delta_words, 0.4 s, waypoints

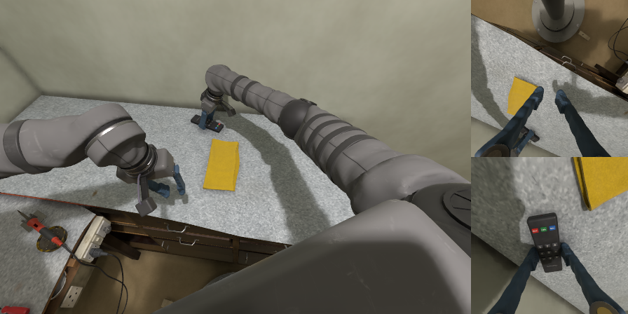R -130 624 665, -31 94 15, -45 0 -89, 46. L -163 474 251, 12 98 15, -98 14 -12, 26. Camera 643, 0 80 60, 100 0 0

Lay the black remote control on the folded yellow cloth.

R right 6 up 34 near 20 cw 6 tipright 1 close 5 L right 0
